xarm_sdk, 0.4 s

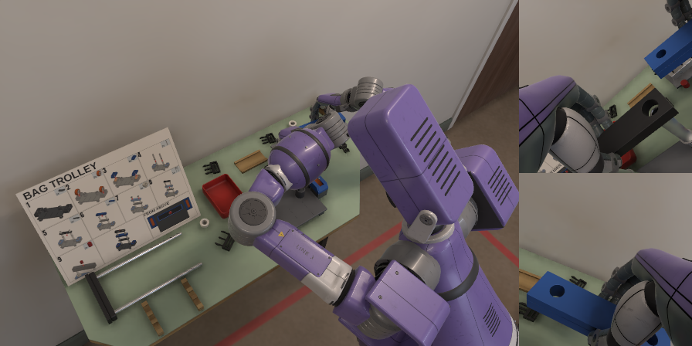R 514 -269 204, 8 19 -98, 93 -36 0, 32, tips 15 23 124, 23 70 125, 6 70 125, -10 43 55. L 482 -67 250, 6 18 -98, -96 28 0, 26, tips 15 -27 124, 23 -68 125, 7 -68 125, -10 -43 56. Base. Camera 59 634 1223, 37 -49 -79, -77 -63 3
right.set_servo_cartesian([514.5, -269.3, 204.4, 179.9, -12.0, 68.8])
right.set_gripper_position(283)
right.move_thumb(15.1, 22.7, 124.3)
right.move_index(23.0, 69.8, 125.2)
right.move_middle(5.7, 69.5, 125.4)
right.move_ring(-10.2, 43.0, 55.3)
left.set_servo_cartesian([481.9, -66.9, 249.9, -179.8, 11.0, -106.4])
left.set_gripper_position(230)
left.move_thumb(15.2, -26.9, 124.0)
left.move_index(23.3, -67.8, 125.4)
left.move_middle(7.3, -67.9, 124.8)
left.move_ring(-9.9, -42.7, 55.7)
base.move(0.0, 0.0, 0.0)

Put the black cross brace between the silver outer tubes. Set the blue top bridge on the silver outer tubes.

right.set_servo_cartesian([514.3, -269.4, 204.7, 179.9, -12.0, 68.8])
right.set_gripper_position(151)
right.move_thumb(16.3, 53.7, 114.3)
right.move_index(21.4, 53.4, 120.3)
right.move_middle(5.4, 53.2, 118.5)
right.move_ring(-10.2, 43.0, 55.2)
left.set_servo_cartesian([481.7, -67.2, 242.4, -179.7, 10.8, -106.3])
left.set_gripper_position(102)
left.move_thumb(17.6, -55.0, 113.8)
left.move_index(22.2, -51.7, 120.2)
left.move_middle(6.1, -52.3, 118.9)
left.move_ring(-9.9, -42.8, 55.7)
base.move(-0.1, 0.2, 0.0)
